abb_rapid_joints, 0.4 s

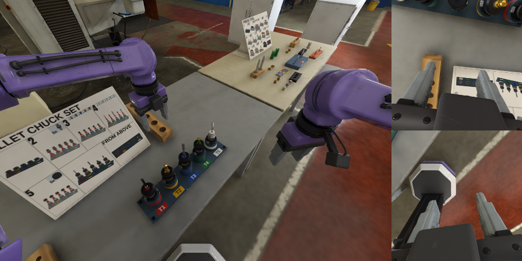R joints 154 68 50 131 -24 -113 81, 356 -248 1103, 1 0 -100, 19 -98 0, 59. L joints 133 32 58 96 -26 -98 -54, 501 134 1099, 0 0 -100, -71 70 -1, 66. Torso joints 759. Base. Head 0 49. Camera 129 -1 1473, 66 0 -75, 0 -100 0
T_ROB_R: MoveAbsJ [153.9,68.3,49.8,130.9,-24.3,-113.2,81.4], vmax, fine, tool0;
T_ROB_R: g_MoveTo 59.2;
T_ROB_L: MoveAbsJ [132.6,32.2,58.2,95.9,-25.7,-98.0,-53.5], vmax, fine, tool0;
T_ROB_L: g_MoveTo 66.1;
Set_torso [759.3];
Set_base [0.0,0.0,0.0];
Set_head [-0.1,48.7];

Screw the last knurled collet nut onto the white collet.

T_ROB_R: MoveAbsJ [153.8,68.4,49.7,131.0,-24.5,-113.1,81.4], vmax, fine, tool0;
T_ROB_L: MoveAbsJ [145.6,48.9,47.5,110.6,-26.6,-100.1,-37.9], vmax, fine, tool0;
Set_torso [760.2];
Set_base [-0.1,0.0,0.0];
